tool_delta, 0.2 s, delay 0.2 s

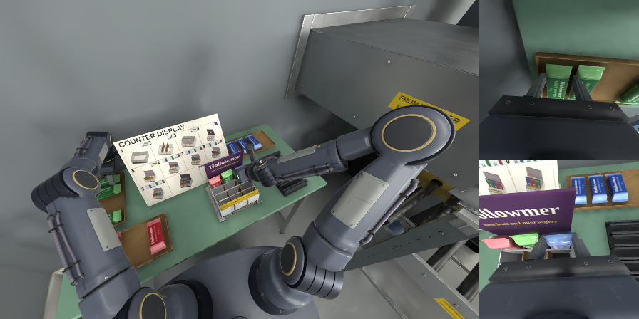R 5 561 432, -37 71 60, 86 2 50, 49. L -613 635 442, -28 95 -13, 45 1 -89, 53. Base. Camera 1534, 0 75 66, 100 0 0

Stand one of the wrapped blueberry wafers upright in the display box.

R500499500500500500490 L502497506 B500500500
